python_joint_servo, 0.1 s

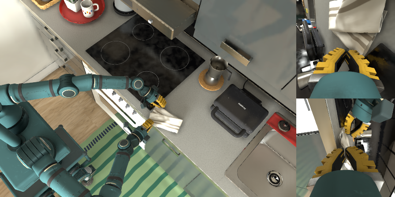R joints -90 -67 -114 121 -27 -28 25, 566 -393 925, 97 8 -21, 21 2 98, 1. L joints -33 94 -9 24 43 36 23, 691 -360 924, 28 -76 -59, -20 55 -81, 0. Torso joints 99. Camera 170 -710 2226, 34 30 -89, 71 -71 3
right.servo_j([-1.577, -1.164, -1.998, 2.111, -0.474, -0.494, 0.442])
right.gripper.move(0.001)
left.servo_j([-0.576, 1.638, -0.153, 0.426, 0.743, 0.621, 0.406])
left.gripper.move(0.000)
torso.move(0.099)

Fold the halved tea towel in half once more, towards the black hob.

right.gripper.move(0.002)
left.servo_j([-0.575, 1.643, -0.153, 0.418, 0.743, 0.623, 0.407])
